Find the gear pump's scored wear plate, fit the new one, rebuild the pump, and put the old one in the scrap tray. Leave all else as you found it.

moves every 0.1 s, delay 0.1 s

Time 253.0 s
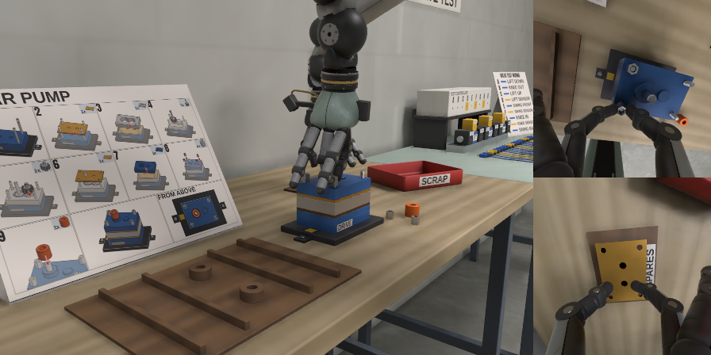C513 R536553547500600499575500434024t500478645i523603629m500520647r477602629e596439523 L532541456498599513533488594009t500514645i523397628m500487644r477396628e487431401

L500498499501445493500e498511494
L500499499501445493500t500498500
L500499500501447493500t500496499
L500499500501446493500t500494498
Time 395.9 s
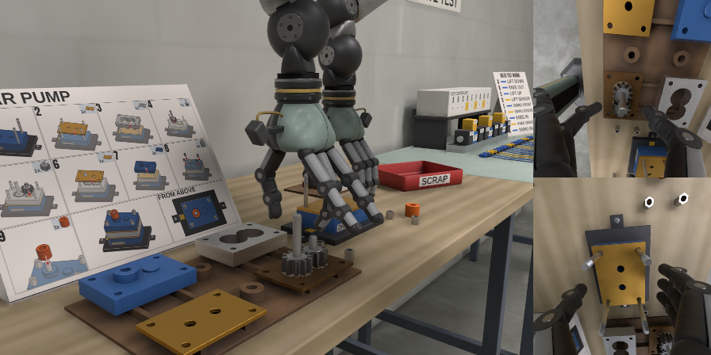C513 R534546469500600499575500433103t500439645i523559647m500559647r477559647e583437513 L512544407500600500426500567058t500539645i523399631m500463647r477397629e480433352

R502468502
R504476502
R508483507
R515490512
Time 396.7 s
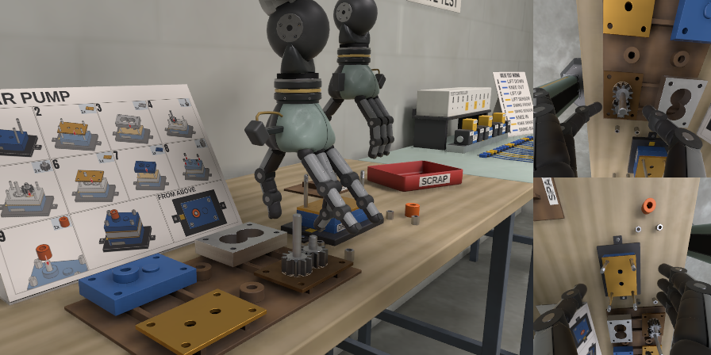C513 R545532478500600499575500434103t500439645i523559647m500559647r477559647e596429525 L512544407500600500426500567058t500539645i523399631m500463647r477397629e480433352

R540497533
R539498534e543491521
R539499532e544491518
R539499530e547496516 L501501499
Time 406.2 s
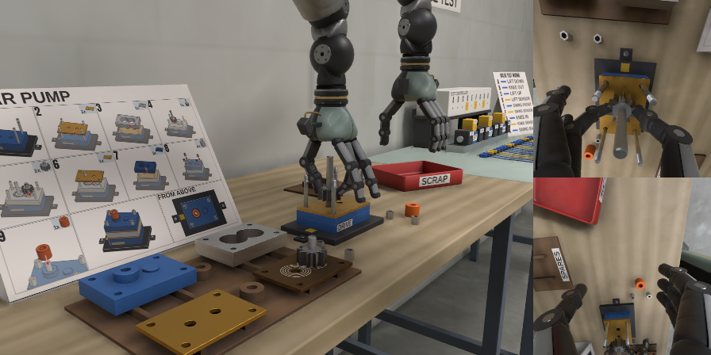C513 R580535508500600499575500433103t500439645i523559647m500559647r477559647e637427539 L530549467500600497426502567028t500524644i523421644m500478646r477419644e497439415

L500501498
L500500498
hold
hold
hold
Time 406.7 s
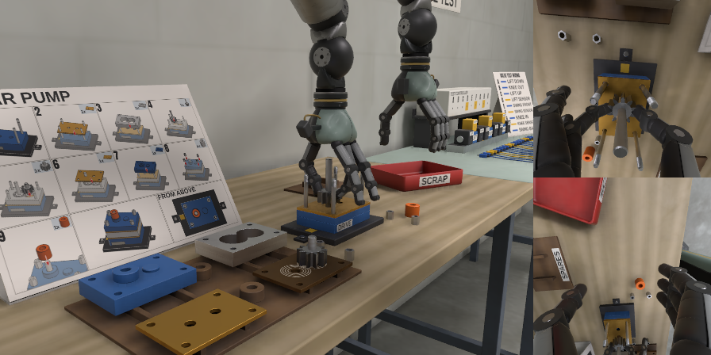C513 R580535508500600499575500433103t500439645i523559647m500559647r477559647e637427539 L530550467500600497426502567028t500524644i523421644m500478646r477419644e497440415

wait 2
L500502499
L500505499
L501504498
L501502498
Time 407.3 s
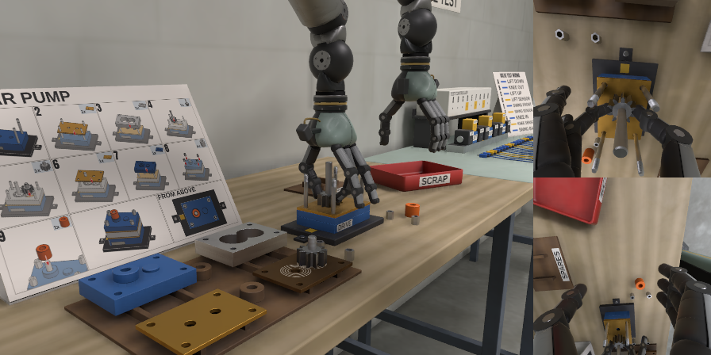C513 R580535508500600499575500433103t500439645i523559647m500559647r477559647e637427539 L530552467500600497426502567028t500524644i523421644m500478646r477419644e497441415

L500501499
L500500499
hold
hold
hold
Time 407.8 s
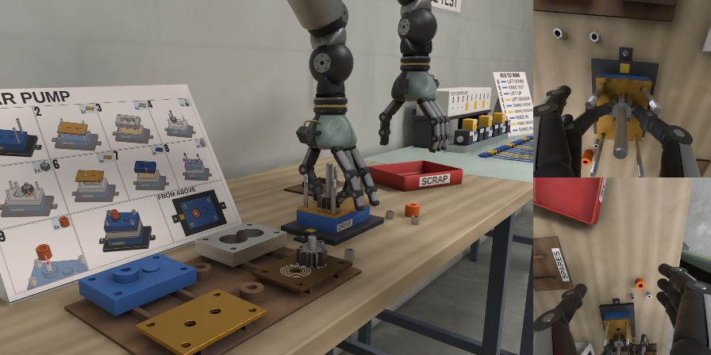C513 R580535508500600499575500433103t500439645i523559647m500559647r477559647e637427539 L530553467500600497426502567032t500526644i523421644m500476647r477419644e498441415

L500500498t500486495m500523491
Lt500501500m500501500
Lm500500501
Lm500499500
Lt500500499
Lt500501500
Lt500504500i500498499m500496500r500499499
Lt500510501i500489494m500490500r500489493
Lt500515501i500483490m500485500r500487492
Lt500511501m500490500r500487491
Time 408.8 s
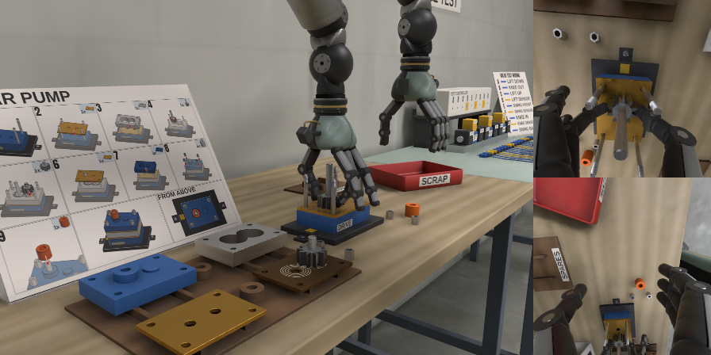C513 R580535508500600499575500433103t500439645i523559647m500559647r477559647e637427539 L530553467500600497426502567045t500532644i523415641m500469646r477414641e498442415

Lt500505500i500490493m500496500r500488491
Li500492495r500491493
L501495499t500499500i500494496r500494495
L501488500i500495496r500497497
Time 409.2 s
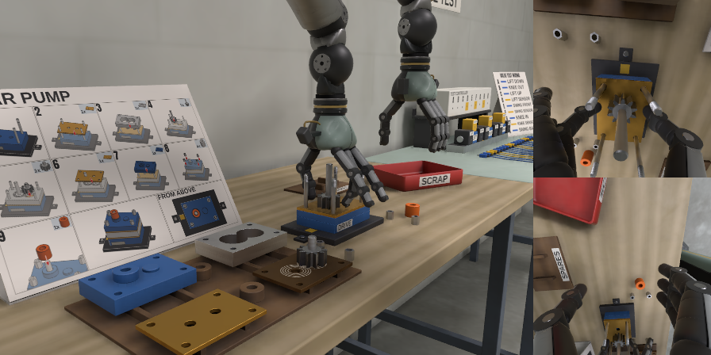C513 R579535508500600499575500433103t500439645i523559647m500559647r477559647e637427539 L530553467500600497426502567059t500539645i523401632m500462646r477400631e497441415

L500479500
L499471499
L499467498i500498498
L499467498i500497497r500499500
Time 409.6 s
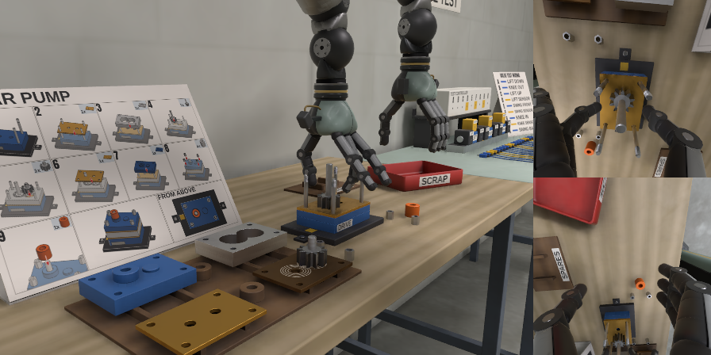C513 R580535508500600499575500433103t500439645i523559647m500559647r477559647e637427539 L530543467500600497426502567059t500539645i523400631m500463646r477398629e495434414

L499473495
L498480489500498500500
L497487483500497500500
L495494477500497500500
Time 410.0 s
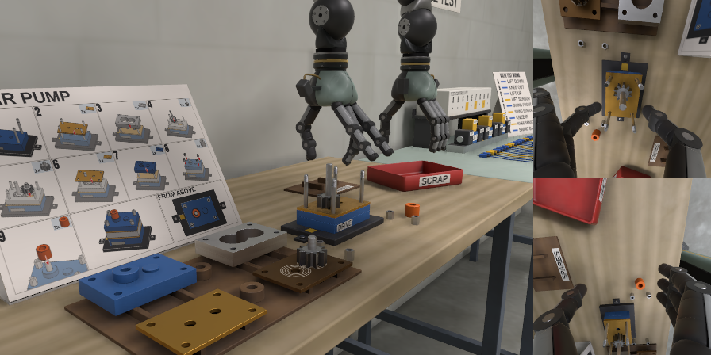C513 R580535508500600499575500433103t500439645i523559647m500559647r477559647e637427539 L529532464500600497425502566058t500539645i523400631m500463646r477397629e492429409

L493498471500495500500e488497479
L491498464500494500500e485496471
L490498458501493500500e483497463
L490499452501492500500
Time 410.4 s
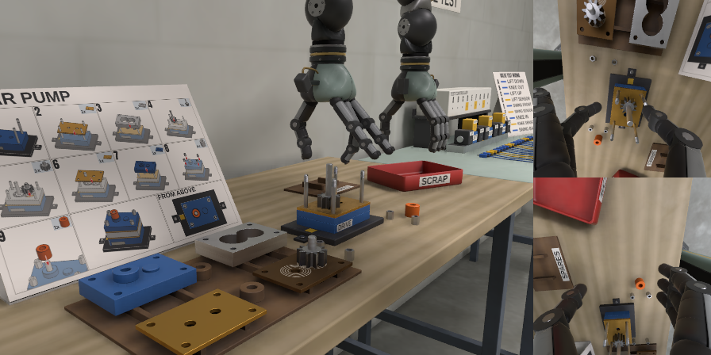C513 R579535508500600499575500433103t500439645i523559647m500559647r477559647e637427539 L526531451500600498420501560058t500539645i523400631m500463646r477397629e485428397

L490499451500492500500
L491498453500493500500
L492499456500493500500
L493502459500493500500
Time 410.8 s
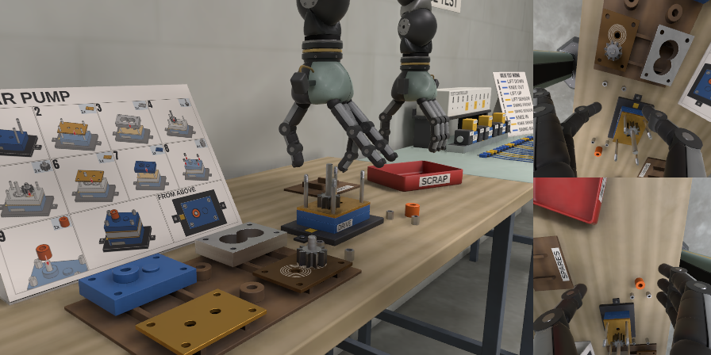C513 R579535508500600499575500433103t500439645i523559647m500559647r477559647e637427539 L522530433500600499414501551058t500539645i523400631m500463646r477397629e481428382

L494510465500494500500
L495519469500495500500
L497524478500497500500
L498524488500498500500e501513491
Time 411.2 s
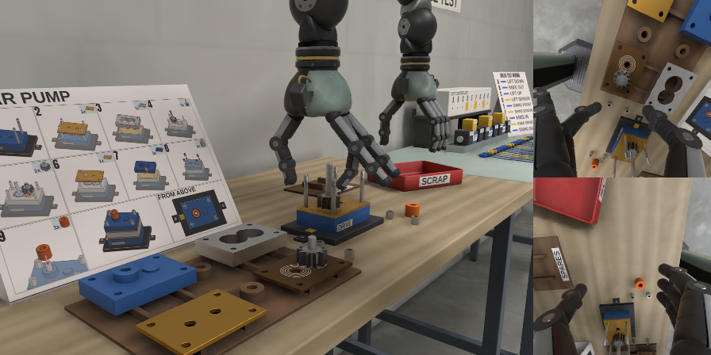C513 R579534508500600499575500433103t500439645i523559647m500559647r477559647e637427539 L519536416500600499409501542058t500539645i523400631m500463646r477397629e479433363

L499522494e501510499
L500516499
L501511499
L501507499
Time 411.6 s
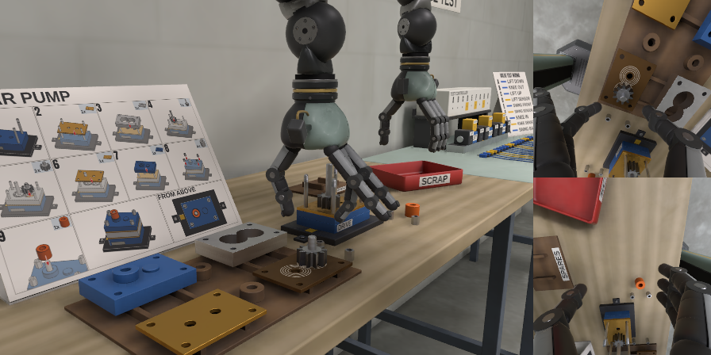C513 R579535508500600499575500433103t500439645i523559647m500559647r477559647e637427539 L518545414500600499409501541058t500539645i523400631m500463646r477397629e480437363

L501504499
L501502500
L501501500
hold
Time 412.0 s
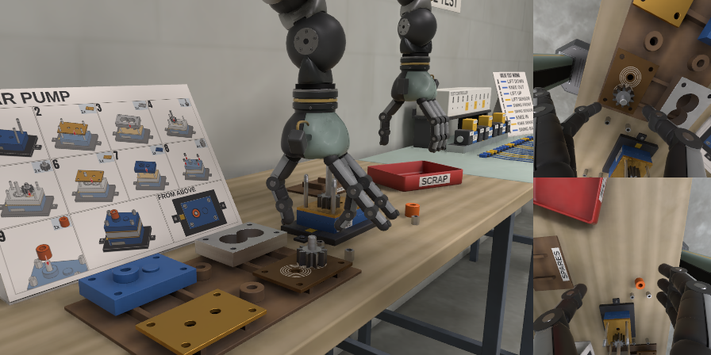C513 R579535508500600499575500433103t500439645i523559647m500559647r477559647e637427539 L518547414500600499409501541058t500539645i523400631m500463646r477397629e480438363

hold
hold
hold
L499506499
L498513500501500500500
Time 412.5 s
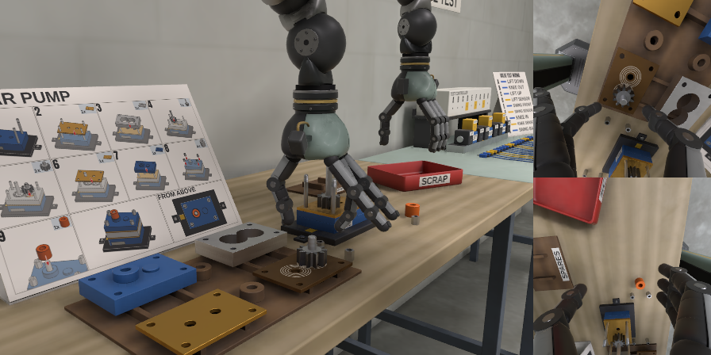C513 R579535508500600499575500433103t500439645i523559647m500559647r477559647e637427539 L518548414500600499409501541058t500539645i523400631m500463646r477397629e480438363

L498517499
L498518499
L500514499
L501510499
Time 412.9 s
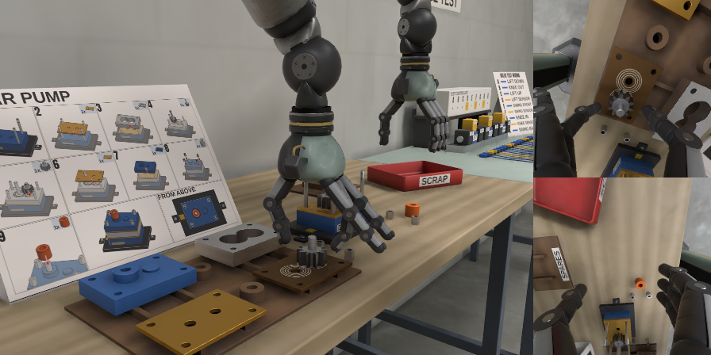C513 R579535508500600499575500433103t500439645i523559647m500559647r477559647e637427539 L517556414500600499409501541058t500539645i523400631m500463646r477397629e481443363

L502507499
L501504499
L501502499
L502501499
